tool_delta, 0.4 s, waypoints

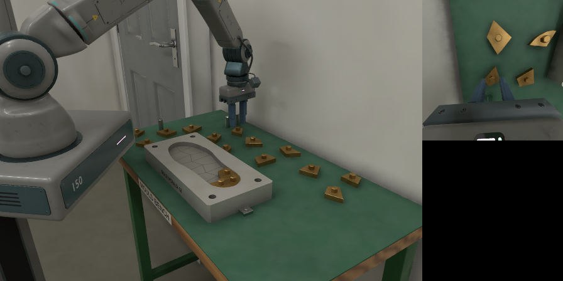R 69 407 1071, 0 100 0, -80 0 -60, 30. Base. Camera 1231, -2 40 92, 100 4 0

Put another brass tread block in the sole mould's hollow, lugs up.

R500500517500500499500
